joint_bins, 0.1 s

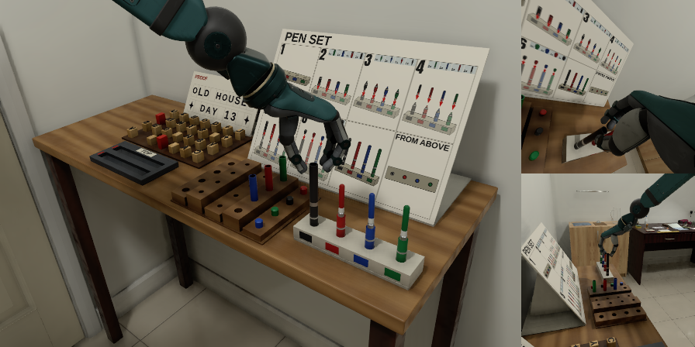R joints 20 33 99 7 0, 656 -200 942, 6 -2 -100, 94 -34 6, 21, tips 15 31 124, 23 66 125, 6 67 125. Torso joints 605. Camera 322 -692 1257, 39 78 -48, 88 -48 -7

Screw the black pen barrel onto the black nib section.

128 129 129 126 128 59 128 125 129 128 128 128 128 128 129 128
